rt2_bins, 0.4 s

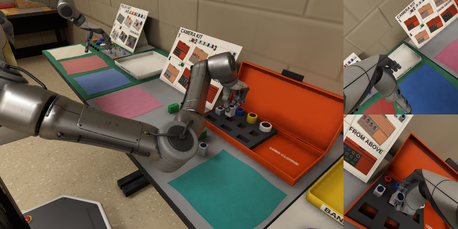R 794 -214 87, -1 0 -100, 99 10 -1, 24, tips 15 29 134, 25 69 135, 7 69 136, -11 46 60. L 494 485 179, 0 0 -100, -100 0 0, 104, tips 9 10 133, 25 -112 135, 6 -113 135, -11 -113 131. Base. Camera 174 -764 585, 44 71 -56, 85 -53 0

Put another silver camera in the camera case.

0 132 127 117 128 129 126 231 128 128 128 128 128 128 128 128 128 128 128 128 128 128 128 128 128 128 0 128 128 128 128 128 128 128 128 128 128 128 128 128 128 128
